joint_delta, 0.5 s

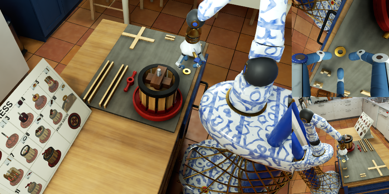R joints -100 -24 -121 137 -37 36 9, 335 -138 57, 1 0 -100, 100 0 1, 46, tips 0 -32 136, 27 15 132, -26 15 132. Torso joints 595. Base. Camera 205 748 938, 22 -58 -79, -94 -35 0

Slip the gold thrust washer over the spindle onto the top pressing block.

R498499496503495496503502t500499498i501501500m498501501 B500500500
